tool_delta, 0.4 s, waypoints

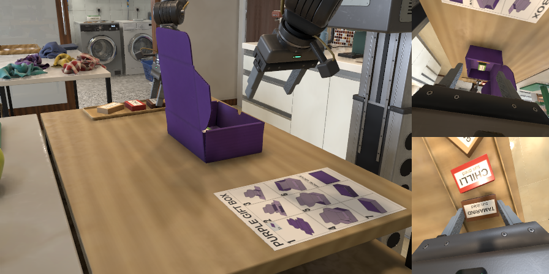R -167 326 1294, -24 97 -10, -37 0 93, 74. L 126 169 760, -21 82 53, -92 1 -38, 77. Base. Camera 351, 0 33 94, 100 0 0

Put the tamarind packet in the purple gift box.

R502500477500500500495 L500500500 B500500500
